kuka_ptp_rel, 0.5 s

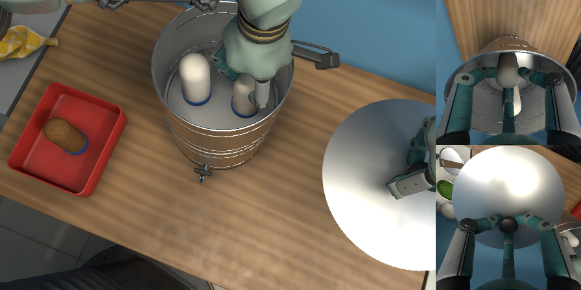R joints 102 36 -88 82 -125 124 93, 561 -232 364, 0 0 -100, 0 100 0, 22, tips 0 -20 146, 17 11 146, -14 9 146. L joints 102 2 -115 58 -92 91 -115, 603 12 260, -1 -1 -100, -74 -67 1, 38, tips 0 27 146, 24 -15 146, -23 -12 146. Torso joints 442. Camera 368 -74 797, 21 13 -97, 54 -84 1

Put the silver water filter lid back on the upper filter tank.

R: PTP_REL {A1 0.01, A2 0.07, A3 0.03, A4 0.15, A5 0.00, A6 0.01, A7 0.08}
R: GRIP(7.3)
L: PTP_REL {A1 0.04, A2 0.04, A3 0.01, A4 0.17, A5 -0.01, A6 -0.05, A7 0.14}
L: GRIP(43.9)
L: SET_thumb({thumb_x 1.0, thumb_y 34.8, thumb_z 16.5})
L: SET_index({index_x 32.9, index_y -30.5, index_z 24.3})
L: SET_middle({middle_x -39.5, middle_y -17.3, middle_z 24.5})
